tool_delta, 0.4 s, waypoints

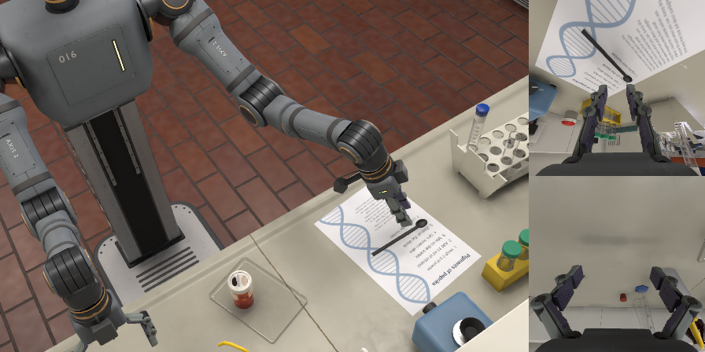R -332 1012 418, 14 96 -23, 85 0 53, 106. L 207 1050 737, 43 90 -7, 7 5 100, 33. Camera 2029, -6 78 63, 100 8 0

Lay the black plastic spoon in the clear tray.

R500500500500500500501 L459523524478502465500
